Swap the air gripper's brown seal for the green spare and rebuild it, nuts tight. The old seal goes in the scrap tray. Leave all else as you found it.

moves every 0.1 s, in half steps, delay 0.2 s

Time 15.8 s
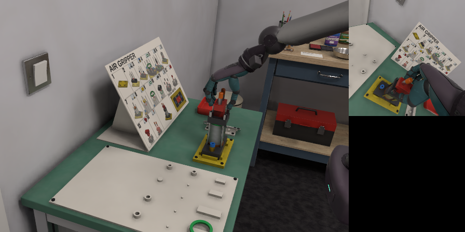C527 R543608475499600500406500534038t515520624i521574625m504574625r488574622l473575609e641515435

Ri500496500m500496500r500495500l500495500
Rt500504500i500496500m500496500r500495500l500495500
Rt500504500i500496500m500496500r500495500l500495500
Rt500504500i500496500m500496500r500499500l500495500
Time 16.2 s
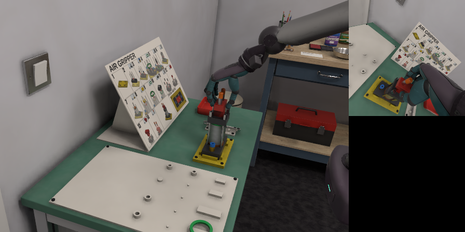C527 R543608475499600500406500533030t515524624i521569625m504569625r488568622l473569609e641515435

Rt500499500i500501500m500501500r500499499l500497500
Rt500507498i500497499m500499499r500497499
Rt501516496i500493498m500497499
Rt502521494i500489497m500494498
Rr500496499
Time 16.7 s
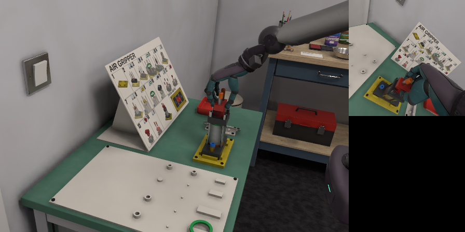C527 R543608475499600500406500533025t515528624i521567625m504568625r487567622l473565609e641515435

Rt502520494i499489497m500493498l500499500
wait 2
R502496500r501496499
R504492502
R505492507487500504500
R507492511479500507500
R503492506492502503500
